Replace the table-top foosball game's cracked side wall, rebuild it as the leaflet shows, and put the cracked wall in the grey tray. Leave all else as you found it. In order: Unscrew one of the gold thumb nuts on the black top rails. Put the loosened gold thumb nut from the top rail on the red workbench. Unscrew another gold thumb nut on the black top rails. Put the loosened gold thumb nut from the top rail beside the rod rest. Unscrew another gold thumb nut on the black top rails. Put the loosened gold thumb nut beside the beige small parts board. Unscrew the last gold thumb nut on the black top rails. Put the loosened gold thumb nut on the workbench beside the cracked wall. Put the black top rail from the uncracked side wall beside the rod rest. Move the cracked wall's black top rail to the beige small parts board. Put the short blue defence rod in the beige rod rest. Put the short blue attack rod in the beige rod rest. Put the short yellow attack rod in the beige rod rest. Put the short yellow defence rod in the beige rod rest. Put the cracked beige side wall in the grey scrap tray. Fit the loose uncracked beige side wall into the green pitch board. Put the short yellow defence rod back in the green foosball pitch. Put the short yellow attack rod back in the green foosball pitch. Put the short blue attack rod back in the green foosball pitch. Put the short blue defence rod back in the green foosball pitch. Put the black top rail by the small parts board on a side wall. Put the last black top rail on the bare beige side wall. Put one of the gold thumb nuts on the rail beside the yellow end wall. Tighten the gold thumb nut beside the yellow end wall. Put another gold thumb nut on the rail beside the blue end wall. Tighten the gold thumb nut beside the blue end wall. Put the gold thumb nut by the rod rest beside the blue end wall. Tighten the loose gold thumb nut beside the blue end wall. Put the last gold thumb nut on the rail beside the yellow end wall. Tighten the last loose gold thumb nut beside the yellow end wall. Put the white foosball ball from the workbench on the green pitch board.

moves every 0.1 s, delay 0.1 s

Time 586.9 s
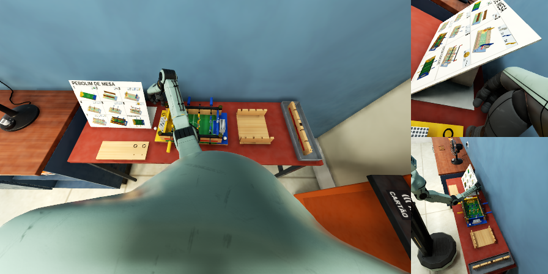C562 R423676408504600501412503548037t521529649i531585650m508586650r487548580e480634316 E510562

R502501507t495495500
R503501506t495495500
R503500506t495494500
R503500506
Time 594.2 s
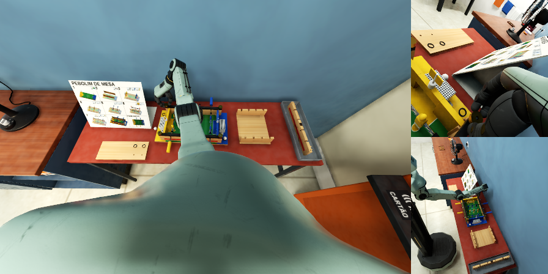C562 R432676405502600503402503483019t520536648i531574650m508574649r487549578e483615331 E510562

R500499499500520500500t501507498i499496499r500500497
R500499500500521500500t501509497i499495498m500498499r500500497
R499500500500525500500t502510497m500497499r500500497
R499500499500530500500t502512497i499494498m500496499r500500497
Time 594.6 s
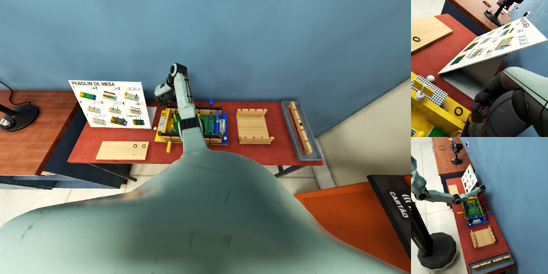C562 R433676406504600502402503520018t519536648i531574650m508573649r487549573e485631320 E510562

R500499499500534500500r500501497
R499500500500535500500t503514496i499493498m499495498r500501497
R499500500501536500500t503513497i499492498r500501497
R499500499501536499500
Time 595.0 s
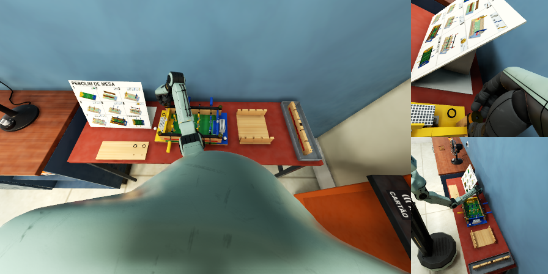C562 R435676406504600500426503567018t519537648i531574650m508573648r487550569e485643308 E510562

R499500499500535499500r500501498
R499500500500534500500
R499500500500535499500
R499500500500535499500
